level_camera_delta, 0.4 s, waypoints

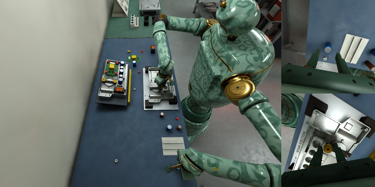R 134 733 533, 1 100 0, -76 0 -65, 33. L 183 730 53, 0 100 0, -1 0 100, 47. Base. Camera 819, -1 84 55, 100 1 0

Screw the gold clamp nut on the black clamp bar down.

R500500500499393500500 L500500499500500500500 B500500500
